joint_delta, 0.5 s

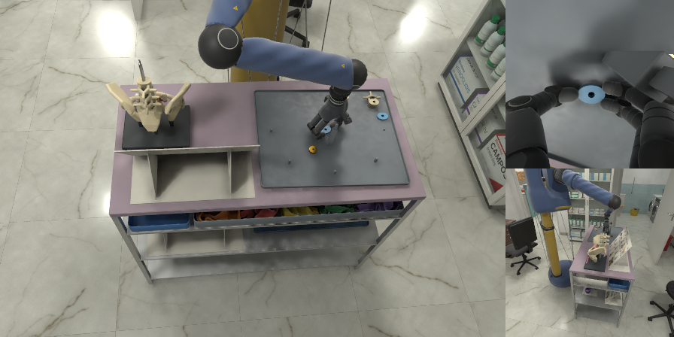R joints 60 56 -91 112 -71 -26 -116, 569 -327 879, 0 0 -100, -21 -98 0, 35, tips 0 -29 158, 15 28 160, -15 29 160. Torso joints 944. Base. Camera 1012 -1221 2159, -34 38 -86, 67 74 6

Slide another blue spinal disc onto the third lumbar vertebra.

R519507511525470514525485t500506498i500495498m500494498 B500500500
